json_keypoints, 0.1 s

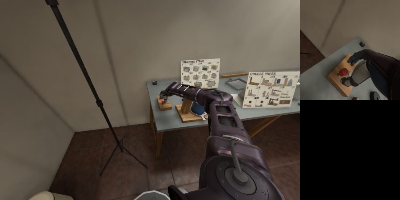R 584 -432 102, 0 0 -100, 98 -20 0, 46, tips 13 10 104, 20 68 105, 5 68 105, -8 34 56, -18 32 50. Base. Head -30 42. Camera 123 -46 637, 64 -37 -67, -50 -87 0
{"arm": {"points": [584.2, -432.4, 221.7, 552.1, -425.5, 101.7, 616.4, -438.7, 101.6], "thumb": [12.9, 10.2, 104.2], "index": [19.9, 68.5, 105.4], "middle": [5.1, 68.5, 105.3], "ring": [-8.5, 33.7, 55.7], "little": [-18.0, 32.4, 49.6]}, "base": [0.0, 0.0, 0.000], "head": [-0.525, 0.732]}

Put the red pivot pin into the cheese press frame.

{"arm": {"points": [584.4, -432.9, 214.7, 552.0, -426.2, 94.8, 616.6, -439.4, 94.7], "thumb": [12.9, 10.1, 104.2], "index": [19.9, 69.1, 105.4], "middle": [5.1, 69.1, 105.0], "ring": [-8.5, 33.7, 55.8], "little": [-17.6, 32.5, 49.2]}, "base": [0.0, -0.2, 0.000]}
